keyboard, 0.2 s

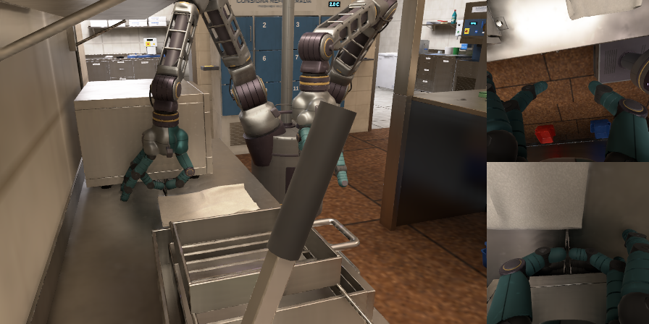R -279 513 1251, -10 99 5, -95 -8 -30, 4, tips 0 -18 207, 37 134 228, 0 14 210, -37 132 229. L 196 393 1107, 0 100 0, -13 0 99, 100, tips 0 65 232, 37 -165 206, 0 -63 235, -37 -164 207. Camera 525, 0 32 95, 100 1 0

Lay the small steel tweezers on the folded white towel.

R> d1 r6 s4 x4 thumb 0 1 0 index 0 -1 1 middle 0 -2 -1 ring 0 -2 1
